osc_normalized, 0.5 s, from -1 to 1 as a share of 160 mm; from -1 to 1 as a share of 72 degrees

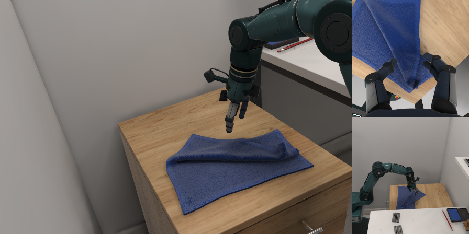R 574 92 96, 19 11 -98, 63 -77 4, 51, tips 0 -33 122, 10 31 123, -10 32 123. Camera -17 433 524, 82 -27 -50, -39 -91 -15

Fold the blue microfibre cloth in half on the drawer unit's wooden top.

[0.465, 0.424, -0.258, 0.003, -0.025, 0.160, 0.05, 0.000, 0.000, 0.000, 0.000, 0.000, 0.000, 0.000, 0.000, 0.000]
